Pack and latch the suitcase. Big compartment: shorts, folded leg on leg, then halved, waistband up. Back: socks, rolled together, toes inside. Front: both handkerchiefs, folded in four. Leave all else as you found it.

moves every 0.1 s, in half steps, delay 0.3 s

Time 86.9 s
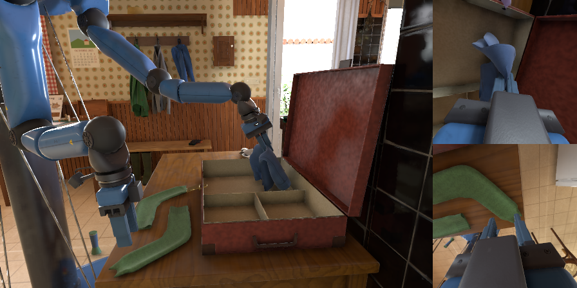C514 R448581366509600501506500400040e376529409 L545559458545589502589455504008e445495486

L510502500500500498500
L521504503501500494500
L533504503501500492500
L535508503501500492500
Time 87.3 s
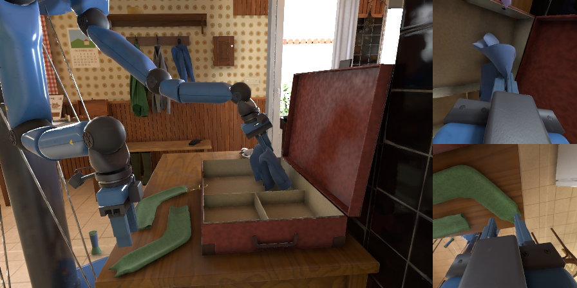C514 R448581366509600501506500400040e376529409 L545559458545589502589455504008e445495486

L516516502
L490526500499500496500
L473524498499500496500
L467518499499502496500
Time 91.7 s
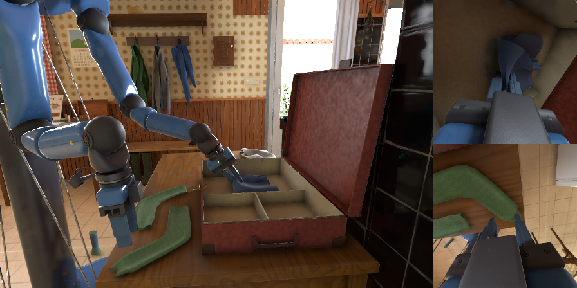C514 R448581366509600501506500400040e376529409 L518588457557582502582443503025e416519492

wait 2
L492488499
L482474499
L474462500
L470456501
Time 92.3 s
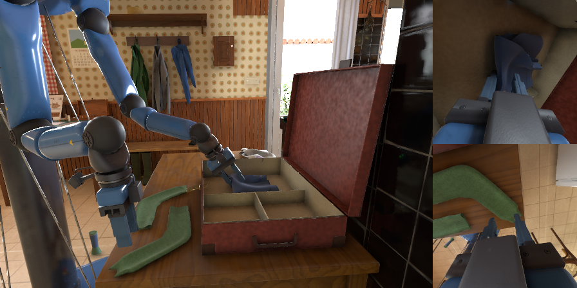C514 R448581366509600501506500400040e376529409 L518588457557582502582443503035e416519492

L470454501502504502500
L474454502505508505500
R500500500 L479452507507512509500
L483450509510518511500
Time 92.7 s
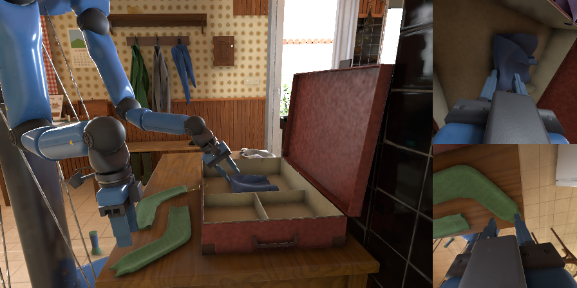C514 R448581366509600501506500400040e376529409 L512580457557582502582443503035e410522494

L484452513512520512500
L482452513512520512500
L483452511512520512500
L483454511512520512500
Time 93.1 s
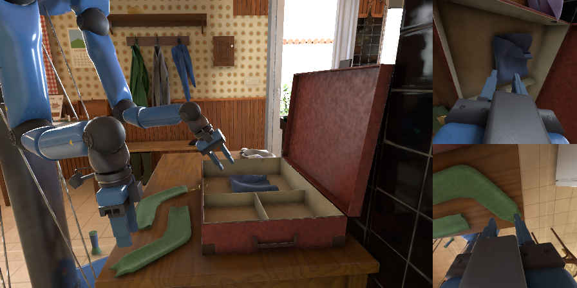C514 R448581366509600501506500400040e376529410 L507569458553585501585448492035e407524496

L487462510510516511500
L493472507505510507500
L497486505503504504500
hold
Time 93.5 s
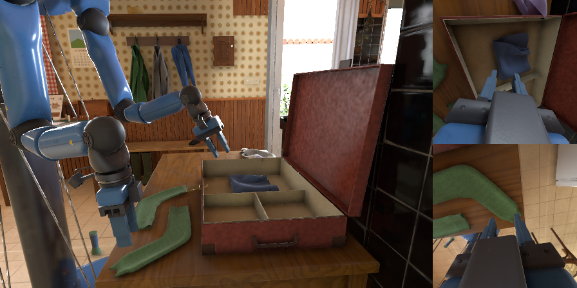C514 R448581366509600501506500400040e376529410 L503559460545589501586457474035e408523496

hold
hold
hold
hold
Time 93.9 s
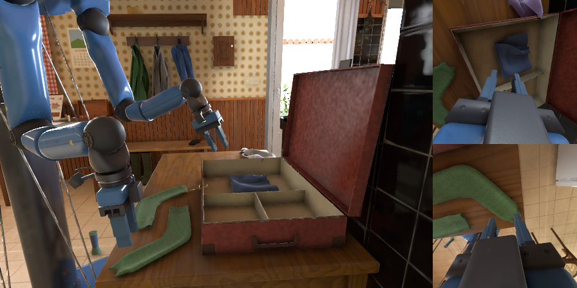C514 R448581366509600501506500400040e376529410 L502555461542591502587461469035e409523496

R500498500 L500502500
Re500510500 L500508500e500510500
R500498500e500520500 L500518500e500520500
Re502528500 L500526500e500528500
Re504534497 L500530500e500532500
Re504536497 L500532500e500536500
Re506534497 L500532500e500534500
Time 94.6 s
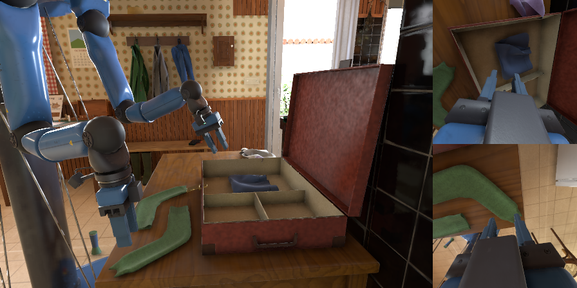C514 R448581366509600501506500400040e376531409 L502558461542591502587461469035e409525496

R500500500e506530497 L500526500e500528500
R500502500500500500500e504522497 L500520500e500522500
Re502514498 L500512500e500514500
hold
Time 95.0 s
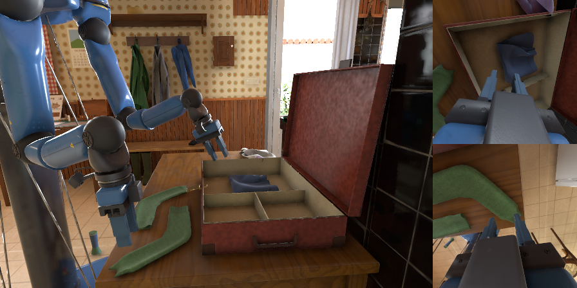C514 R448581366509600500506500400040e377538409 L502565461542591502587461469035e409532496

hold
hold
hold
L515502494500500500465
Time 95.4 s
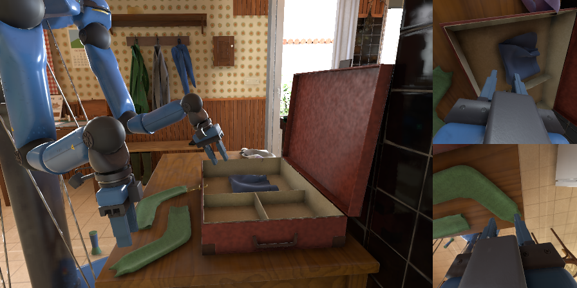C514 R448581366509600500506500400040e377542408 L502568461542591502587461469035e409535496

L534504485500500498500
L551508478
L561510474499500496500
L565508474
L565508476501500496500
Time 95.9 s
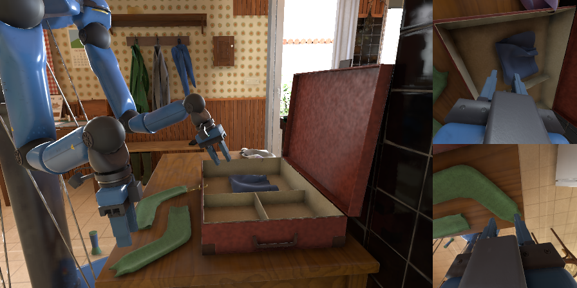C514 R448581366509600500506500400040e377541408 L506568460542591502586460469030e412534495

L565508474
L563510474499502496500
L561512478
L558520483499500496500
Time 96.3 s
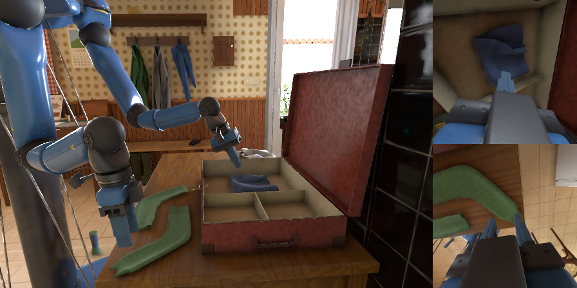C514 R448581366509600500506500400040e377541408 L520571454544590502586459469000e423527489

L548536499
L536550513
L524544514
L516530510
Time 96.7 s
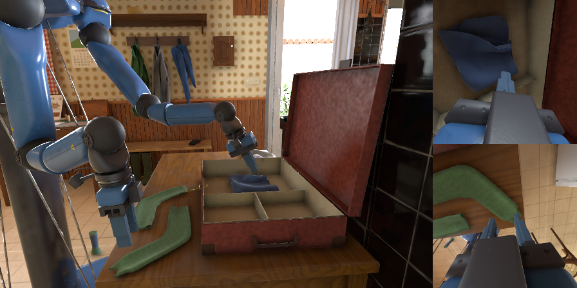C514 R448581366509600500506500400040e377541408 L534574450546589502585457469000e435517484

L509514505
hold
hold
hold
